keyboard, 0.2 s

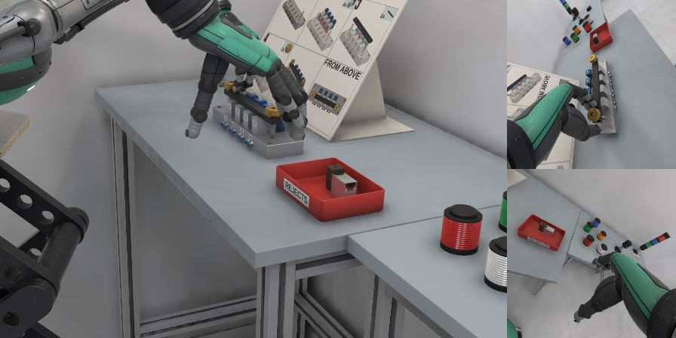R -5 280 851, 0 100 0, 98 0 18, 96, tips 15 -12 123, 21 106 124, 4 106 125, -13 107 122, -28 104 102. L -35 386 1446, 1 100 0, -71 0 70, 34, tips 15 -22 125, 24 -71 125, 6 -71 125, -10 -40 66, -22 -39 59. Camera 466, 1 36 93, 100 -2 0

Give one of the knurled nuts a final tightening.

L> x1 thumb -1 -1 0 index 0 2 0 middle 0 2 0
